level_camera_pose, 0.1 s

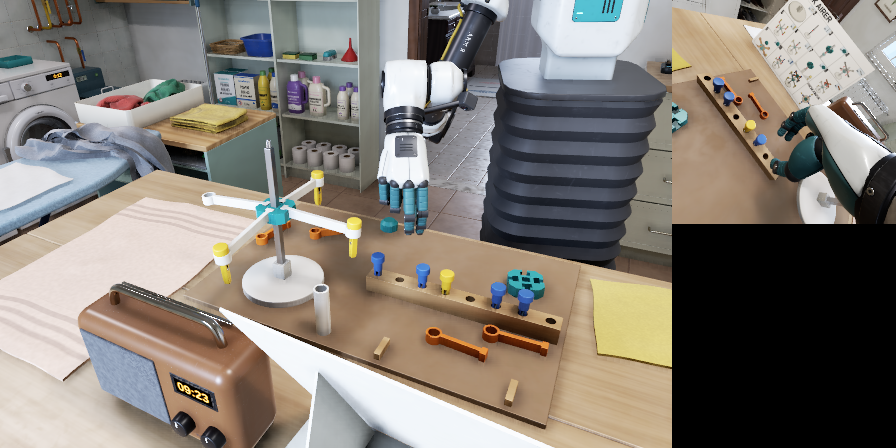R 112 400 718, 2 100 -1, -9 -1 -100, 37, tips 15 20 124, 24 72 125, 6 73 125, -10 40 66, -21 39 60. Base. Camera 553, -2 49 87, 100 4 0
R528600430502600499491499400037t500500500i500500500m500500500r500500500l500500500 B500500500

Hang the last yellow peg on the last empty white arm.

R536605422500600500484500401037l500500499
